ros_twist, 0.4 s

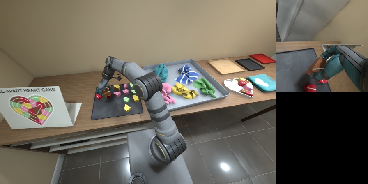R 443 302 166, 0 0 -100, -48 88 0, 50, tips 13 6 105, 18 69 105, 3 69 105. Base. Head -10 52. Camera 14 148 677, 61 -11 -79, -17 -98 0

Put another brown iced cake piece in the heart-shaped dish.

twist: {linear: {x: 0.000, y: 0.000, z: 0.000}, angular: {x: 0.00, y: 0.00, z: 0.00}}
gripper: {position: 0.036}
thumb: {thumb_x: 0.000, thumb_y: 0.000, thumb_z: 0.000}
index: {index_x: 0.000, index_y: 0.000, index_z: 0.000}
middle: {middle_x: 0.000, middle_y: 0.000, middle_z: 0.000}
cmd_vel: {linear: {x: -0.028, y: -0.148}, angular: {z: 0.000}}
head: {pan: 0.00, tilt: 0.00}
